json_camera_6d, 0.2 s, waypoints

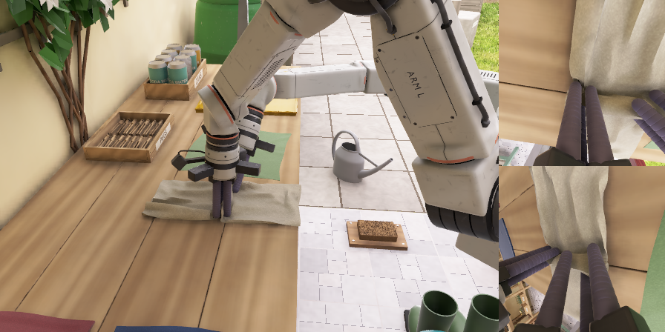R -52 45 967, -31 95 -4, -54 -13 83, 28. L -61 97 896, -5 88 46, -26 -46 85, 9. Camera 1417, -1 -86 -51
{"right": {"position": [-0.052, 0.045, 0.967], "rotation": [-0.788, -0.278, -0.550, -0.535, -0.133, 0.834], "gripper": 0.028}, "left": {"position": [-0.061, 0.097, 0.896], "rotation": [-0.964, 0.081, -0.254, -0.262, -0.459, 0.849], "gripper": 0.009}}

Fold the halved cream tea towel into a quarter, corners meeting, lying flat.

{"right": {"position": [-0.050, 0.045, 0.966], "rotation": [-0.764, -0.250, -0.595, -0.587, -0.111, 0.802], "gripper": 0.028}, "left": {"position": [-0.061, 0.100, 0.897], "rotation": [-0.964, 0.080, -0.253, -0.261, -0.458, 0.850], "gripper": 0.005}}
